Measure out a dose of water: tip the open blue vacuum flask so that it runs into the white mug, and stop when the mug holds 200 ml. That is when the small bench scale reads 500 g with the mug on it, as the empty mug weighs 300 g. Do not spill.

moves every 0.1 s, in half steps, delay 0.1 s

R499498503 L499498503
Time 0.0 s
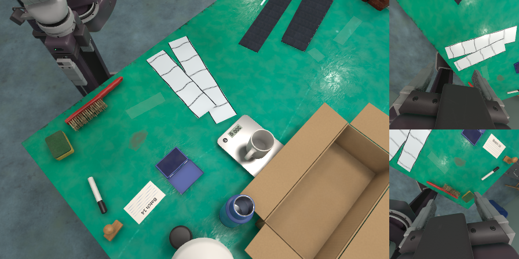C566 R431634352500600500499500400094e414538407 L499647450500600500499500400094e450553483

R499504503 L498504501
R498518501e500518500 L498518501e500518500
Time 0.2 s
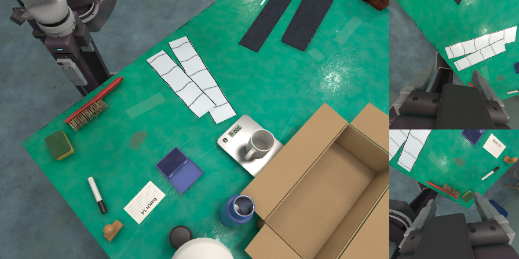C566 R431634352500600500499500400094e414538407 L499647450500600500499500400094e450553483

R498534501e500536500 L497536504e500536500
R499544503e500546500 L497548504e500546500
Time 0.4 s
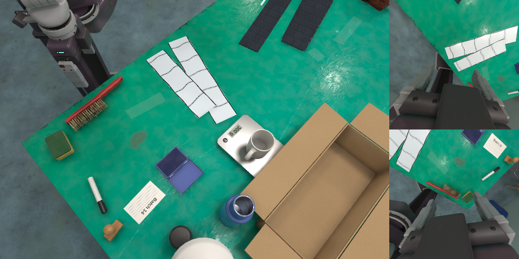C566 R431637352500600500499500400094e414539406 L499650450500600500499500400094e451554483

R499546503e501542497 L499548503e502544499
R497544504e501542497 L499544503e502542499
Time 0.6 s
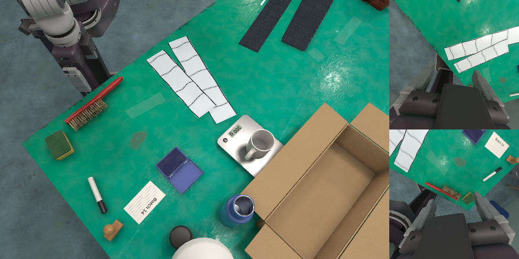C566 R431643352500600500499500400094e414544406 L499655450500600500499500400094e451559483

R497536504e499540503 L499534503e498540501
R499520503e498534508 L498520501e495532503
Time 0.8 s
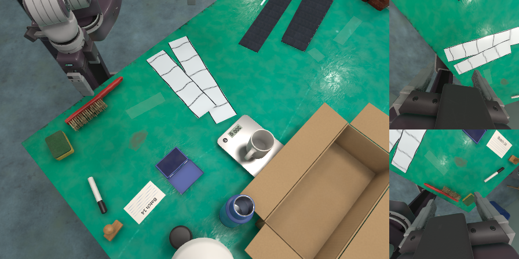C566 R431647352500600500499500400094e414549406 L499660450500600500499500400094e451564483

hold
hold
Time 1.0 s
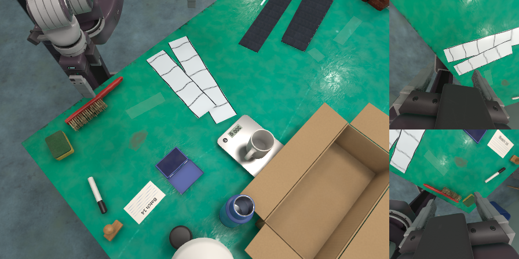C566 R431649352500600500499500400094e414552407 L499662450500600500499500400094e450568483

hold
hold
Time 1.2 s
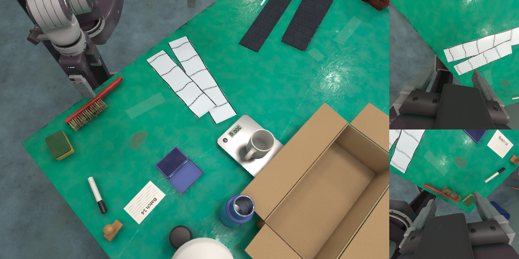C566 R431649352500600500499500400094e414553407 L499661450500600500499500400094e450568483

L499500503
R507500496496502497500
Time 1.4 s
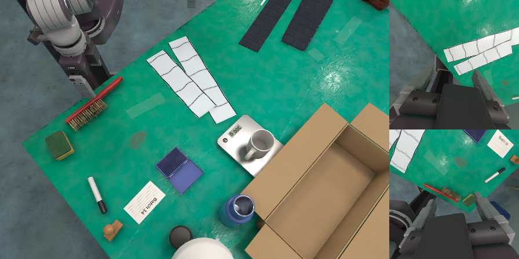C566 R431649352500600500499500400094e414553407 L499662449500600500499500400094e450568483

R521504484488502495500
R540510469482504492500
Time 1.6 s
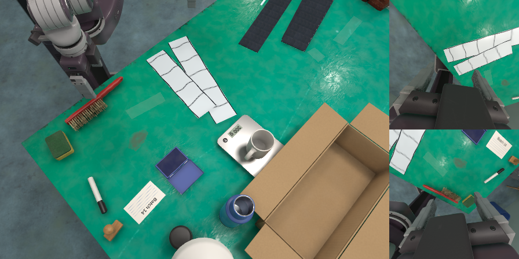C566 R433649351501600498499498400094e414553407 L499662450500600500499500400094e450568483

R562516452474508487500
R576518444470512482500
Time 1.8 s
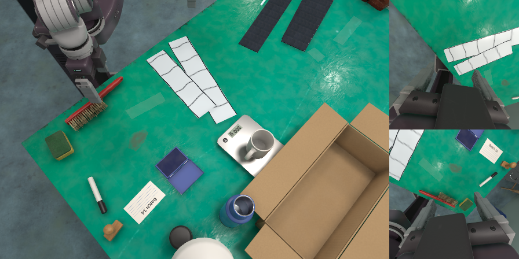C566 R438651347504599491497491400094e415553405 L499662450500600500499500400094e450568483

R582518441470512478500
R580516442473512476500
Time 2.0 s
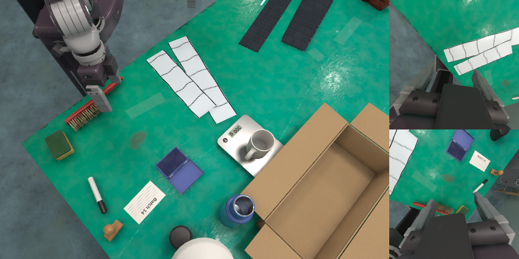C566 R447653340510597479491480402094e417554402 L499662450500600500499500400094e450568483

R581516439474512473500
R583518438475514471500
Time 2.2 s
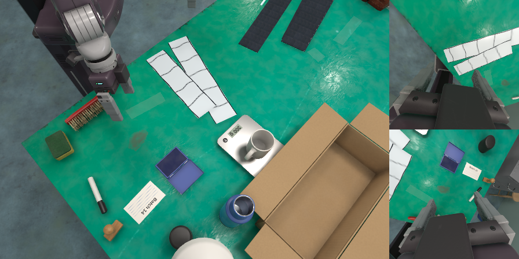C566 R455655334516594470485472405094e420555398 L499662450500600500499500400094e450568483

R583518440476514470500
R573518450480512472500
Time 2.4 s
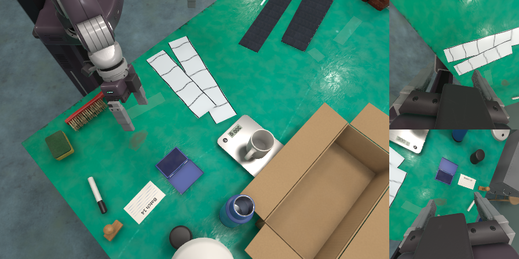C566 R464658327524589461477466409094e424557393 L499662450500600500499500400094e450568483

R555512463486508478500e522534478 Le500498500
R544508471488506482500e508548498 Le502496499
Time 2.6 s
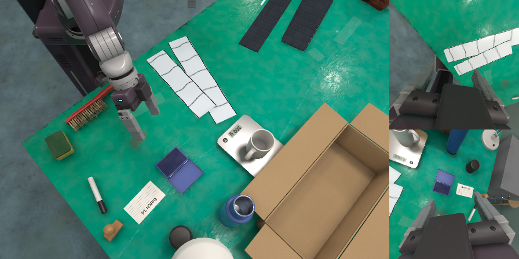C566 R471660321530584455470463412094e428560388 L499662450500600500499500400094e450568483

R541506475488508482500
R546508472488508479500
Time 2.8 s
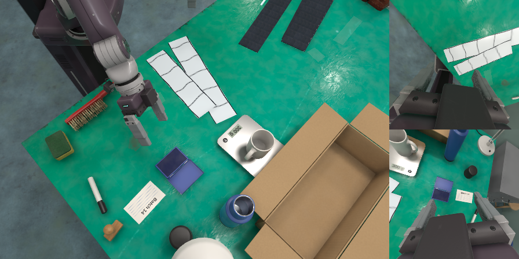C566 R476661318534580450465462414094e429564388 L499662450500600500499500400094e450568483

R557512466488510475500
R560516464486510471500
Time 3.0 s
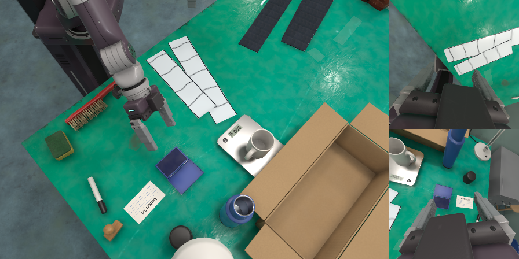C566 R481663314538575446459461417094e429571389 L499662450500600500499500400094e450567483

R561516462487510468500
R550512470489510472500
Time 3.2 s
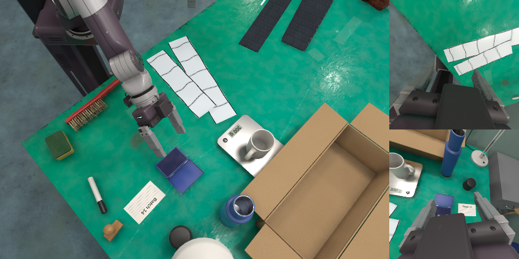C566 R488665310543568441452462421094e429582389 L499662450500600500499500400094e451567483

R527502487493506483500
hold
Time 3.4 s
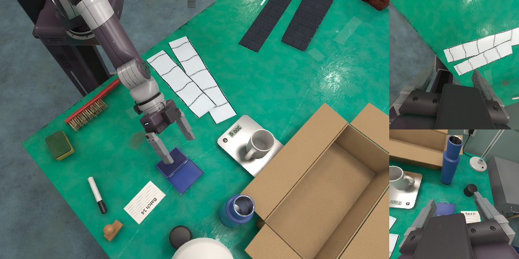C566 R492667307547562437446464424094e430592390 L499662450500600500499500400094e451568483

hold
R499498503
